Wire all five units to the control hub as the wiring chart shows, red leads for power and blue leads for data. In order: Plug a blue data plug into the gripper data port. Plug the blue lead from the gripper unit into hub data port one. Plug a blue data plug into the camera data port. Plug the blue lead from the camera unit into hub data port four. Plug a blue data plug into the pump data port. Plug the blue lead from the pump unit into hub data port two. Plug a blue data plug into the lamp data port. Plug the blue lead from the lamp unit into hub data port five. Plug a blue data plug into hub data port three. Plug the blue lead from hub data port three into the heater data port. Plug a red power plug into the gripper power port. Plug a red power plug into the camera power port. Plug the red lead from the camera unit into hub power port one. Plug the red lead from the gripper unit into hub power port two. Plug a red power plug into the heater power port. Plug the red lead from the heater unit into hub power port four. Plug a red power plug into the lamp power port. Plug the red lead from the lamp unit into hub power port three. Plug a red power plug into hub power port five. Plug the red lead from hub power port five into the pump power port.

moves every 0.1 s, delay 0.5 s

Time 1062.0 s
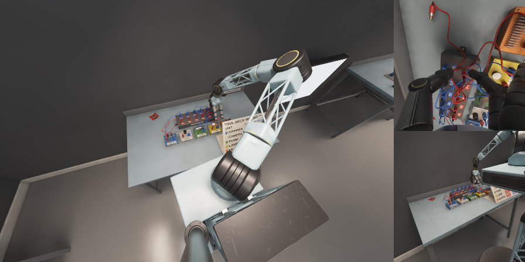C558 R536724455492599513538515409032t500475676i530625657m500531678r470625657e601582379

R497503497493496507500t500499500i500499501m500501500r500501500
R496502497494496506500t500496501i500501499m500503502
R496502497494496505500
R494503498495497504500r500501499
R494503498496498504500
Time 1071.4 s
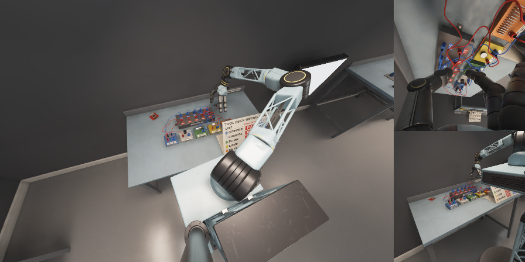C558 R537708455464591478554501416028t500473676i530623659m500525678r470623658e613601376

R512511515511497498500
R513511517512496497500e502494497
R515510518513495497500e501493497
R516509520514494497500
R518509521516493496500e503493496
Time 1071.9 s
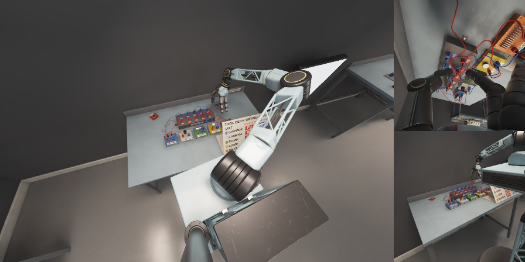C558 R540712459467593486557508418028t500473676i530623659m500525678r470623658e614601376

R518508521517493496500
R518507521517492495500e501491496
R518506521517490495500e500491496
R519503522518489495500
R518500520518489495500e503490495
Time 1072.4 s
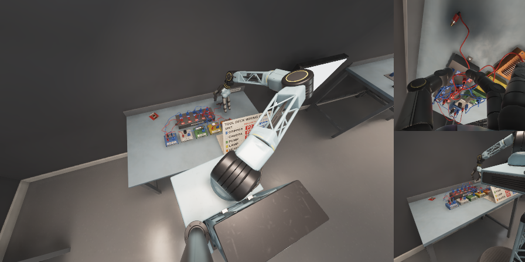C558 R549718470472596506566524428028t500473676i530623659m500525678r470623658e615599374

R517499518518488494500
R515497518519487494500e501489496
R514496516519486494500e501490495
R514493513519485494500e501489495
R511492509519484494500
